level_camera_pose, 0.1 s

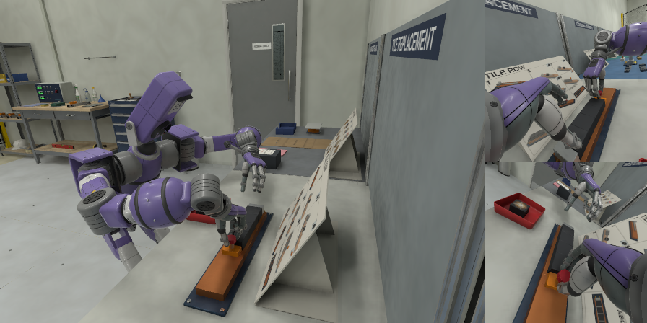R -57 480 678, 0 100 0, 52 0 86, 25, tips 15 26 125, 24 66 126, 6 66 126, -10 41 66. L 5 423 879, -17 85 -51, -48 38 79, 86, tips 15 4 124, 24 -97 126, 7 -97 125, -10 -40 66. Base. Camera 561, -2 35 94, 100 5 0
R486620419500600500552500586025t500500500i500500500m500500500r500500500 L501606470483585449452538579086t500500500i500500500m500500500r500500500 B500500500

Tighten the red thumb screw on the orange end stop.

R486620419500600500577500564007t503525492i498486496m499488495r500500498 Lr500500499
